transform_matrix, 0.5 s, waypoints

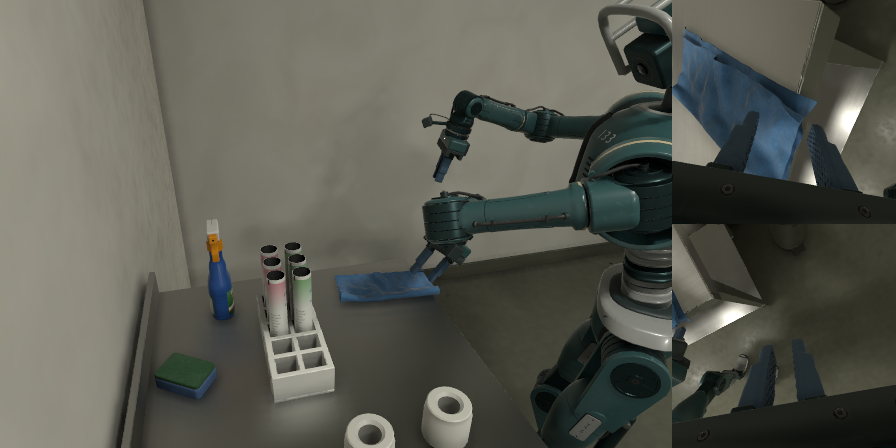R 501 -148 182, 23 14 -96, 51 -86 0, 18. L 440 94 13, 44 44 -79, -56 -55 -62, 49. Camera 131 1067 668, 45 -77 -46, -86 -50 0
right matrix: 0.826 0.514 0.233 0.501 0.493 -0.858 0.145 -0.148 0.275 -0.005 -0.962 0.182; gripper: 0.018
left matrix: 0.702 -0.564 0.435 0.440 -0.712 -0.550 0.436 0.094 -0.006 -0.616 -0.788 0.013; gripper: 0.049

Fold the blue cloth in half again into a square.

right matrix: 0.826 0.514 0.234 0.501 0.493 -0.858 0.145 -0.148 0.275 -0.005 -0.961 0.182
left matrix: 0.701 -0.564 0.435 0.439 -0.713 -0.550 0.435 0.094 -0.006 -0.615 -0.788 0.013; gripper: 0.033
